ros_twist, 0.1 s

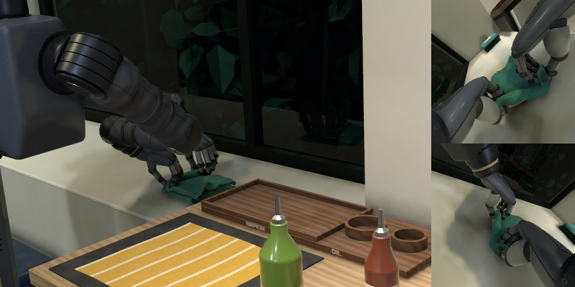R 490 82 22, 19 5 -98, 79 -60 13, 1, tips 16 43 121, 21 60 124, 4 60 124, -13 58 122, -28 60 109. L 597 66 19, -2 -13 -99, 16 98 -14, 3, tips 16 -43 121, 20 -61 125, 4 -61 125, -13 -58 122, -27 -60 109. Base. Camera -716 -1346 652, 67 69 -27, 70 -71 -7

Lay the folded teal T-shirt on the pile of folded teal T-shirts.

right_twist: {linear: {x: 0.005, y: -0.003, z: 0.000}, angular: {x: 0.00, y: 0.00, z: 0.00}}
right_gripper: {position: 0.000}
right_thumb: {thumb_x: 0.005, thumb_y: 0.022, thumb_z: -0.014}
right_index: {index_x: 0.000, index_y: -0.019, index_z: -0.009}
right_middle: {middle_x: 0.000, middle_y: 0.000, middle_z: 0.000}
right_ring: {ring_x: 0.000, ring_y: -0.010, ring_z: -0.001}
right_little: {little_x: 0.000, little_y: 0.000, little_z: 0.000}
left_twist: {linear: {x: 0.001, y: -0.006, z: 0.000}, angular: {x: 0.00, y: 0.00, z: 0.00}}
left_gripper: {position: 0.000}
left_thumb: {thumb_x: 0.000, thumb_y: 0.000, thumb_z: 0.000}
left_index: {index_x: 0.004, index_y: 0.012, index_z: -0.003}
left_middle: {middle_x: 0.000, middle_y: 0.000, middle_z: 0.000}
left_ring: {ring_x: 0.000, ring_y: 0.000, ring_z: 0.000}
left_little: {little_x: 0.000, little_y: 0.000, little_z: 0.000}
cmd_vel: {linear: {x: 0.000, y: 0.000}, angular: {z: 0.00}}
